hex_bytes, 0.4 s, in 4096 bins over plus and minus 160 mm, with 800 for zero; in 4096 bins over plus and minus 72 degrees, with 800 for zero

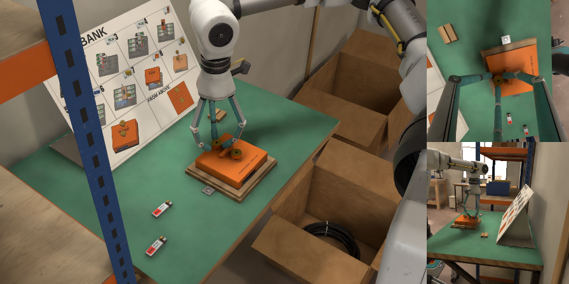R 2 672 759, 0 100 0, 16 0 -99, 31, tips 0 -23 200, 18 9 198, -19 12 199. Camera 1582, 0 66 75, 100 1 0

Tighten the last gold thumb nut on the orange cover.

8057F975E800800800C9480080080081481F809800800800
